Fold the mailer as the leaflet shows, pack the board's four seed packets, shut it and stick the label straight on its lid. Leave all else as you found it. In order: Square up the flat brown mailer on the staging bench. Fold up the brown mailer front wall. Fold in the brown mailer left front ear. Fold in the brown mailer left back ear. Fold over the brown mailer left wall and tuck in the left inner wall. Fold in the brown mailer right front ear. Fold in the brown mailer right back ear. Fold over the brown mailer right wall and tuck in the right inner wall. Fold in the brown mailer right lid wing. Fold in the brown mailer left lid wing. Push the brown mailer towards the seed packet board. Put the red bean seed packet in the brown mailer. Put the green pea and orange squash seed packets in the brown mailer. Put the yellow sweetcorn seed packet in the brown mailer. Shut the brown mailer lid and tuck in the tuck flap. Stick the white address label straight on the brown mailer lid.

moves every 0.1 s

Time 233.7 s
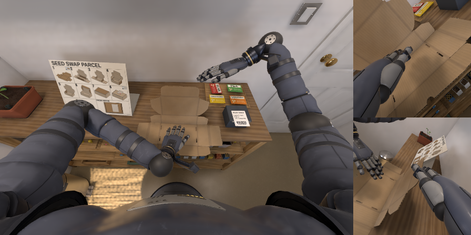C556 R555598355483597482402485510030t556604574i527643597m505654601r483644598l460623585e606584295 L505645301503599510474510404030t555396574i527356597m504346602r483355598l460377585e426583308 E500556

hold
hold
Rt510492505i499495506m500497503
Rt522467521i497488513m499488511r501495505l501499502
Rt514437539i495473522m499474519r502487512l504494507
Rt480415545i496473520m499462519r504475519l508488513
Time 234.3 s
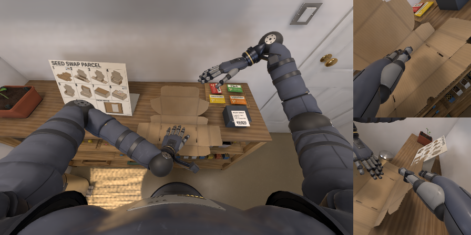C556 R555598355483597482402485509046t576575594i524631610m504641613r483639603l461621587e606584295 L505645301503599510474510404030t555396574i527356597m504346602r483355598l460377585e426583308 E500556

Rt442414530m500465512r503477515l509486513
Rt449444512i499486506m500479505r503477511l507491508
Rt467470499r501485506
Rt488489497l502495503
R499500498501501499500t493503500i500497501m500495500r500493501l502495504 L499501499
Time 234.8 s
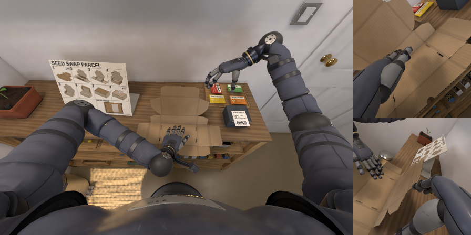C556 R555598355483597482402485509096t518489624i521602625m504607625r487607622l471604602e606584295 L505645301503599510474510404030t555396574i527356597m504346602r483355598l460377585e426583308 E500556

R497503487502501498500t497505501i500497500m500495500r500494500l501496503 L498505492503501499500
R495507474503501497500t498508501i500494500m500492500r500492500l501494503 L497509485506502498500
R494509468503501496500t500505500i500493499m500488500r500489500l500492504 L497510482507502498500
R494509468503501496500t500508500m500488500r500488500 L497511481506502498500
R493509469503501496500t500511500i500493499m500488500r500489500l500490503 L496512482506503498500
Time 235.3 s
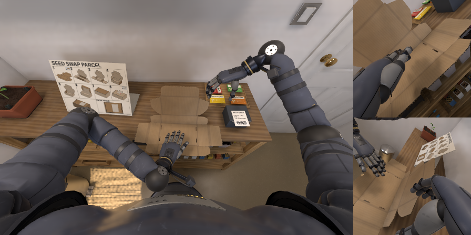C556 R552602343489599487401491511078t515499625i521592626m504592625r487593622l472594607e613589286 L503649295506598519471520406030t555396574i527356597m504346602r483355598l460377585e427590305 E500556

R493509471503502496500t500511500i500489500m500488500r500488500 L496512483507503498500e496521484
R490511476503501497500t500511500i500488500m500488500r500489500l500493501 L496511482507502498500e492525478
R486514482503500498500t500510500i500489500m500493500r500488500l500492500 L495512482506502498500e491525477
R481518489502500498500t500510500i500490500m500495500r500495500l500489500 L495512483506503498500e490523478
R477520495502500498500t500510500i500492500m500492500r500492500l500489500 L496512483506503498500e490521477
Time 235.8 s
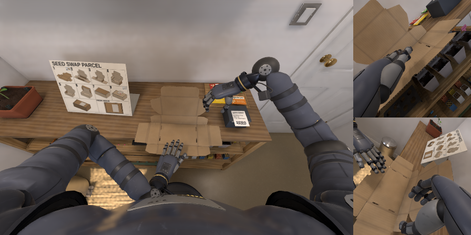C556 R546609332495600493401496512047t515515625i521576626m504578625r487576622l472579610e616593278 L501656286511595530468532411030t555396574i527356597m504346602r483355598l460377585e423603295 E500556

R476521498502500498500t500510500m500489500l500490500 L496513484506502498500e490519476
R476521498502500499500t500510500i500491500m500488500r500491500 L496514485505502498500e490517475
R477521497502500499500t500511500i500494500l500495500 L496515485504501498500e489516475
R477521497502500498500t500505500i500494500m500495500r500494500l500495500 L496516485504501498500e490515475
R476520498503500498500t500505500i500494500m500495500r500494500l500494500 L497516486504501498500e491513476
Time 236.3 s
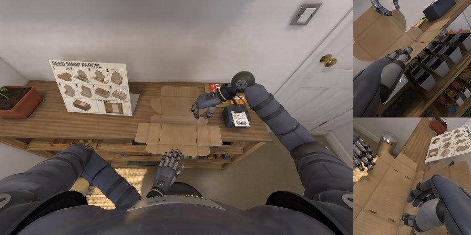C556 R533621331499600497401499512020t515530625i521566626m504564625r487566622l472568610e610600279 L499663277515591539466542416030t555396574i527356597m504346602r483355598l460377585e417612281 E500556

R476521498t500505500i500494500m500495500r500494500l500494500 L496516487503501499500e491511475
R478522498502500499500i500494500m500494500r500494500l500494500 L497516486503501499500e491510475
R481524498t500506500i500494500m500494500r500494500l500494500 L497516486503502499500e492510476
R483526499t500506500i500494500m500494500r500494500l501494500 L498517492502501499500e492508479
R483527500t500506500i500493500m500494500r500494500l501494500 L500518499e495506482
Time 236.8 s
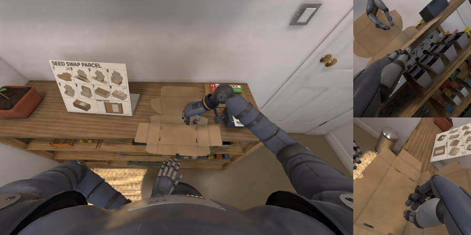C556 R522634330501600499401501512004t515537625i521556626m504555626r487557622l472558610e602606280 L498672271518588543465547419030t555396574i527356597m504346602r483355598l460377585e413618268 E500556

R484527502t500506500i500494500m500495500r500494500l500495500 L500519502
R484527502t500511496i500493497m500496498 L499517504
R484528501t502524490i499486494m500493497 L500510511
R484528501t502524489i499486494m500494497 L501504518
R486528501t504526488i498486494m501494497 L500502521
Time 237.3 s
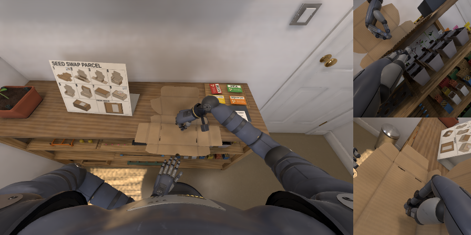C556 R513650331501600499401501512000t514544624i522549625m504549625r487551622l472553610e594612279 L498679276518588543465547419030t555396574i527356597m504346602r483355598l460377585e413618267 E500556

R490526501t502512496i498494498m501498499 L500501519
R495516500t504523489i497486493m501494497 L500500511
R499505499 L500500503
Rt502510497i498494498m500497499
Rt502507498i496500500m500498499
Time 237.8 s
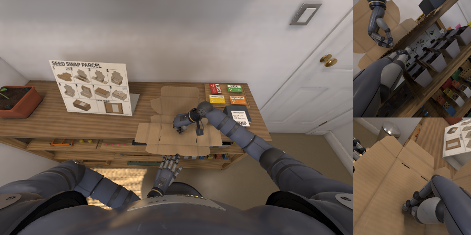C556 R510657331500600499401501512000t514547623i524545624m504550625r487551622l472553610e592614278 L498680281518588543465547419030t555396574i527356597m504346602r483355598l460377585e412617269 E500556

Rt502506498
Rt502499500i499501500m500498499
Rt503500500
R499499500t504504499i499498499m501497499
Rt504509497i499497498m501496498
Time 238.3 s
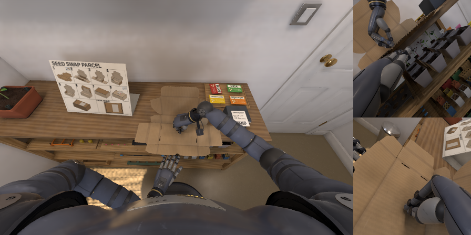C556 R510657331500600500401500512000t512546623i521547625m503552626r487551622l472553610e592614278 L498680281518588543465547419030t555396574i527356597m504346602r483355598l460377585e412617269 E500556

Rt504508497i499498499
Rt504506498i500499499
Rt504507498i500498499
Rt504509497
hold
Rt504506498i499499499
hold
Rt504507498
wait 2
Rt504505499i500500499m500497499
Rt504504499
Rt504501500i500502501
Rt504497501i500504501m501498499
hold
Rt504507498i500497499m501496498
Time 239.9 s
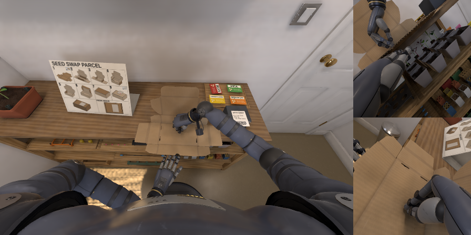C556 R510657331500600500401500512000t512546624i521547625m504552626r487551622l472553610e591614278 L498680281518588543465547419030t555396574i527356597m504346602r483355598l460377585e412617269 E500556

Rt504508497
Rt504506498i500499499
Rt504502499i499500499m500497498
Rt504505498i499498499m500496498
Rt504508497i499498499m501495498
Rt505513495i499496498m501494497
hold
Rt505512496
hold
Rm501494497
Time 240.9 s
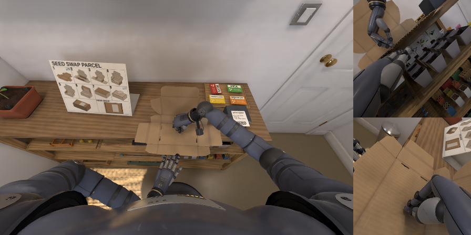C556 R510657331500600500401500512000t511546623i520546624m504552626r487551622l472553610e591614278 L498680281518588543465547419030t555396574i527356597m504346602r483355598l460377585e412617269 E500556

Rt505508497i500498499m501495498
Ri500499500
R500500499502500500500t505507498m500495498
R500501498504500500500t505509497i500498499m500495497
R500503497506500499500t505512496i499496498m500494497
R500503497506500499500t504505499i500499500m501496498
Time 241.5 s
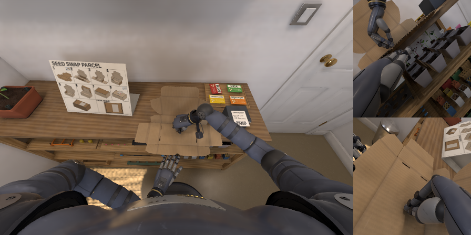C556 R510657331501600506401500512000t511547623i521546624m503552626r487551622l472553610e592614276 L498680281518588543465547419030t555396574i527356597m504346602r483355598l460377585e412617269 E500556

R500504497505500499500t505507498i500499499m501495498
R500505498t504504499i500501500m501496499
R501506499
R501507499500500500500m500497499
R502508499t504504499
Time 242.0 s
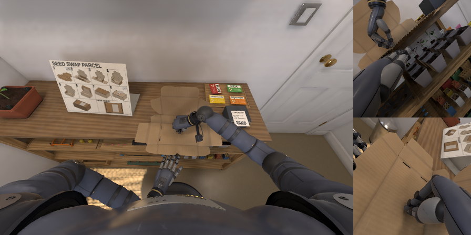C556 R509657331501599511401499512000t511546624i521546624m504551626r487551622l472553610e593615275 L498680281518588543465547419030t555396574i527356597m504346602r483355598l460377585e412617269 E500556

R502509499t504503499
Rt504504499
Rt504505499m501497499
Rt505508497i500499499m501496498
Rt505506498m501497499
Rt504506498
Rt505513495i499496498m501494498
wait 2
R502511499
R502512499
hold
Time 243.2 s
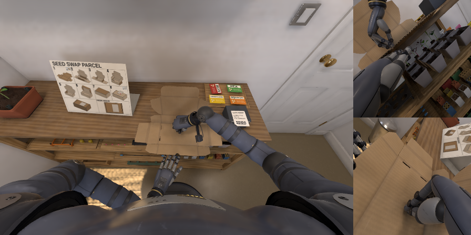C556 R509657331500599512401499512000t511546623i521545624m504552625r487551622l472553610e593615275 L498680281518588543465547419030t555396574i527356597m504346602r483355598l460377585e412617270 E500556

hold
L500497502e501498504
L500494503
L501492503
L500492502
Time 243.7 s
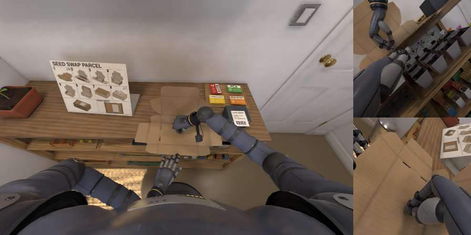C556 R509658331500599512401499512000t511546623i521545624m504552625r487551622l472553610e593615275 L498678282518588543465547419030t555396574i527356597m504347602r483355598l460377585e412616271 E500556

L500492502
L500493503
L500493503
L500492503r499499499
L500491504
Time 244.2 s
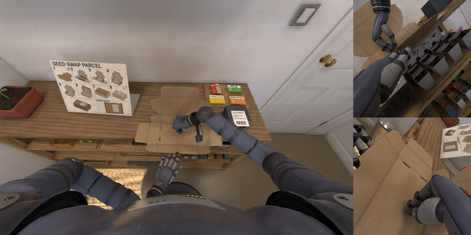C556 R509658331500599512401499512000t511546623i521545624m504552625r487551622l472553610e593615275 L498674282518589543465546418028t555396574i527356597m505349605r483357599l460377585e410615271 E500556

L500491505500500500500m500497496
L500491505500500500500r499497497
L500491505499500500500m499495494r499496496
L500492505499500501500m499495494e499496506
L500491506499500501500m499494493r499497496
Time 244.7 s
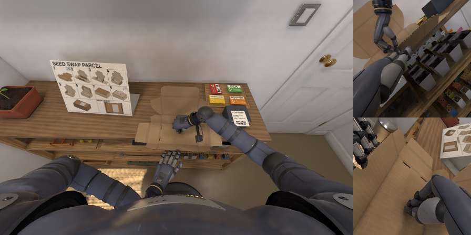C556 R509658331501599512401499512000t511546623i521545624m504552625r487551622l472553610e593615275 L498670283517590540465543417028t555396574i527356597m505351606r483358601l460377585e409613273 E500556

L500491507499500501500r499496495
L500491507499500501500r499495494
L500492507498500501500m499492492r499494493
L500491508498500501500m499492491
L500491508498500501500m499491490r499494493
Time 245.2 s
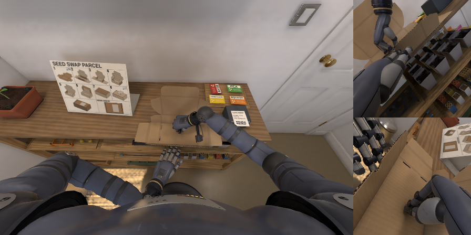C556 R509658331501599512401499512000t511546623i521545624m504552625r487551622l472553610e593615275 L498667285515593535463538415028t555396574i527356597m504350606r482357600l460377585e408611276 E500556

L500492507497500501500m499491489r499494492
R502512498 L500495506m499491489r499495493
Lm499494492r500497496
Lr500498497
Lm499495493
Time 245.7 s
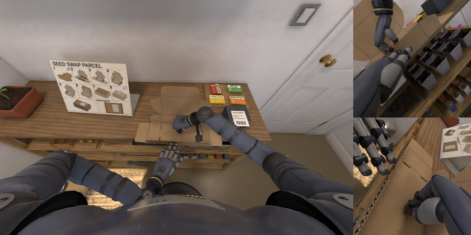C556 R509658331500599512401499512000t511546623i521545624m504552625r487551622l472553610e593615275 L498664286514594532463535414031t555396574i527356597m505345600r482351592l460377585e407610277 E500556

Lr500500499
hold
Lr500503504
Lm498496494r500503505
Lr501504505
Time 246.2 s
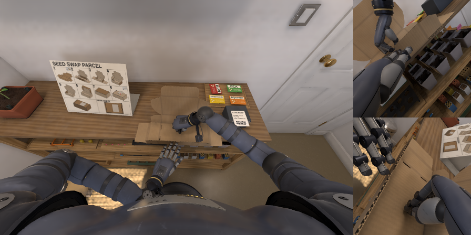C556 R509658331500599512401499512000t511546623i521545624m504552625r487551622l472553610e593615275 L498664286514594532463535414031t555396574i527356597m505344599r482353595l460377585e407610277 E500556

hold
Lm498496494
L500499504498499501500m498497495
L499497506497499501500m498498496
L499496507496499501500m498497495
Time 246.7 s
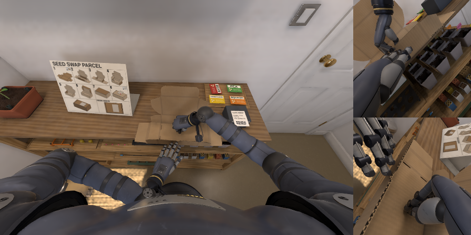C556 R509658331500599512401499512000t511546623i521545624m504552625r487551622l472553610e593615275 L497663287513594530463533413030t555396574i527356597m506345599r483356597l460377585e407609277 E500556

L499496506496500502500m497497495
L499496507495500502500m497497496
L500496508495499502500m497498497e501494509
L500496507495499502500
L499496506495500502500m496498498
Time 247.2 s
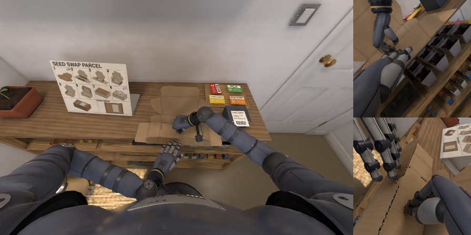C556 R509658331500599512401499512000t511546623i521545624m504552625r487551622l472553610e593615275 L497661289509597522461524411030t555396574i527356597m505346599r483356597l460377585e407607281 E500556

L499496507494499502500m497498498
L499496507494499502500m497498498
L499496508494499502500m497498499
L499497508494499503500m497499500
L499497507493500503500
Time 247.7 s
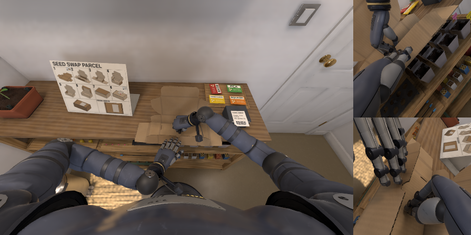C556 R509658331500599512401499512000t511546623i521545624m504552625r487551622l472553610e593615275 L497658291505599513461514409030t555396574i527356597m504346601r483356597l460377585e407604284 E500556

L499497507493500503500m497498498
L499497508493499503500
L500498508492499503500
L500498508492499503500m497497496
L499498507494499502500e502493509
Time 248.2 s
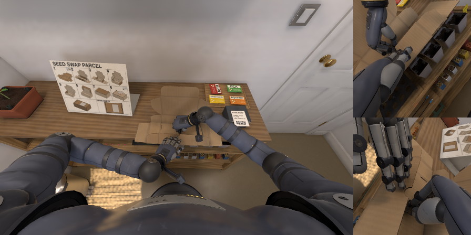C556 R509658331500599512401499512000t511546623i521545624m504552625r487551622l472553610e593615275 L497656294500600501460501408030t555396574i527356597m504346602r483356597l460377585e408601288 E500556

L499500505m498497496
hold
hold
L497500495497498502500
L494498487495498504500
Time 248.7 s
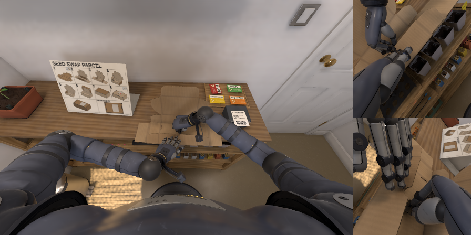C556 R509658331500599512401499512000t511546623i521545624m504552625r487551622l472553610e593615275 L496655292498600498461497408031t555396574i527356597m505343598r483356597l460377585e408600290 E500556

L492498482494497505500m497498497
L491498481494497504500m497500500
L492498481494497504500m498501501e503504499
L492498483494497505500m499502502
L490498487493498505500
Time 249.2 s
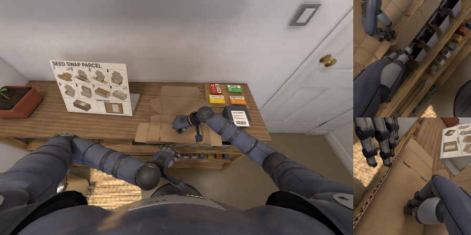C556 R509657331500599512401499512000t511546623i521545624m504552625r487551622l472553610e593615275 L491653281491599487466485407031t555396574i527356597m502344599r483356597l460377585e410602288 E500556

L486498492493498504500m501503503
L482499497494497504500m502502503
L480500501494496504500
L479500503494496505500
L478499504494497505500e485487499
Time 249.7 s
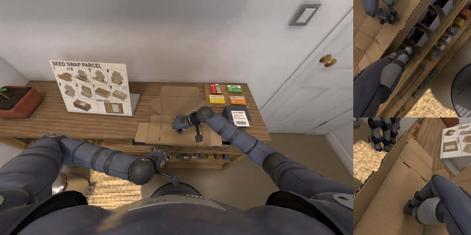C556 R509657331500599512401499512000t511546623i521545624m504552625r487551622l472553610e593615275 L481652279484596476474472408030t555396574i527356597m504346602r483356597l460377585e403599286 E500556

L478500504494497504500
L478500503494497504500
L479500503494497504500
L480500504494497504500
L488500503
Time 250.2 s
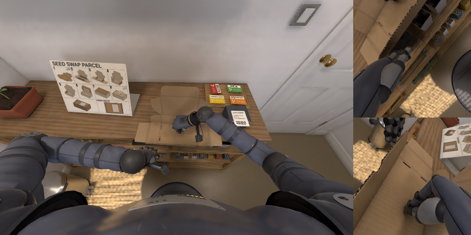C556 R509657331500599512401499512000t511546623i521545624m504552625r487551622l472553610e593615275 L469652280479591465481461410030t555396574i527356597m504346602r483356597l460377585e395592284 E500556

L496500502499499501500
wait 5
L500501502
hold
hold
hold
L500501502
